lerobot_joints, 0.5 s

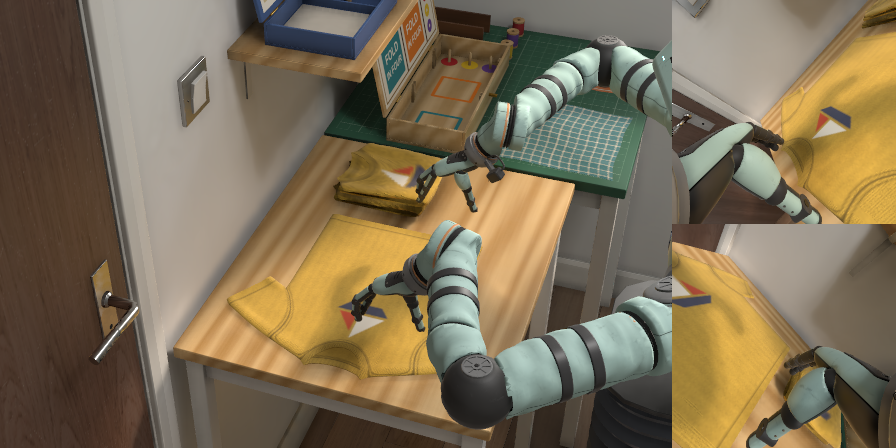R joints 76 67 -63 122 77 -92 103, 524 -177 102, 0 0 -100, 100 0 0, 81, tips 13 -10 103, 18 89 104, 3 90 105. L joints 78 63 -65 121 78 -95 107, 523 155 102, 0 0 -100, -100 0 0, 81, tips 13 10 103, 18 -89 104, 3 -90 105. Torso joints 187. Base. Camera 148 1362 1268, 28 -74 -61, -94 -35 -1
{"right_j1.pos": 76.0, "right_j2.pos": 66.7, "right_j3.pos": -63.2, "right_j4.pos": 121.5, "right_j5.pos": 77.3, "right_j6.pos": -92.2, "right_j7.pos": 102.9, "right_grip.pos": 100, "right_thumb_x.pos": 12.7, "right_thumb_y.pos": -10.5, "right_thumb_z.pos": 103.3, "right_index_x.pos": 17.8, "right_index_y.pos": 89.1, "right_index_z.pos": 104.2, "right_middle_x.pos": 3.4, "right_middle_y.pos": 89.7, "right_middle_z.pos": 105.2, "left_j1.pos": 78.2, "left_j2.pos": 63.1, "left_j3.pos": -64.7, "left_j4.pos": 120.8, "left_j5.pos": 78.1, "left_j6.pos": -95.4, "left_j7.pos": 106.8, "left_grip.pos": 100, "left_thumb_x.pos": 12.7, "left_thumb_y.pos": 10.4, "left_thumb_z.pos": 103.3, "left_index_x.pos": 17.8, "left_index_y.pos": -89.0, "left_index_z.pos": 104.3, "left_middle_x.pos": 3.4, "left_middle_y.pos": -89.5, "left_middle_z.pos": 105.3, "t1.pos": 187.4, "forward.pos": 0.0, "left.pos": 0.0, "turn_left.pos": 0.0}

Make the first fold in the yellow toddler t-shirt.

{"right_j1.pos": 74.1, "right_j2.pos": 65.7, "right_j3.pos": -63.9, "right_j4.pos": 121.1, "right_j5.pos": 74.3, "right_j6.pos": -91.2, "right_j7.pos": 103.1, "right_grip.pos": 76, "right_thumb_x.pos": 12.8, "right_thumb_y.pos": 4.3, "right_thumb_z.pos": 104.4, "right_index_x.pos": 17.7, "right_index_y.pos": 73.8, "right_index_z.pos": 105.5, "right_middle_x.pos": 3.4, "right_middle_y.pos": 74.9, "right_middle_z.pos": 105.2, "left_j1.pos": 76.2, "left_j2.pos": 62.3, "left_j3.pos": -65.3, "left_j4.pos": 120.4, "left_j5.pos": 75.1, "left_j6.pos": -94.2, "left_j7.pos": 106.6, "left_grip.pos": 76, "left_thumb_x.pos": 12.8, "left_thumb_y.pos": -4.3, "left_thumb_z.pos": 104.5, "left_index_x.pos": 17.8, "left_index_y.pos": -73.8, "left_index_z.pos": 105.5, "left_middle_x.pos": 3.5, "left_middle_y.pos": -74.8, "left_middle_z.pos": 105.3, "t1.pos": 187.4, "forward.pos": 0.0, "left.pos": 0.0, "turn_left.pos": 0.0}
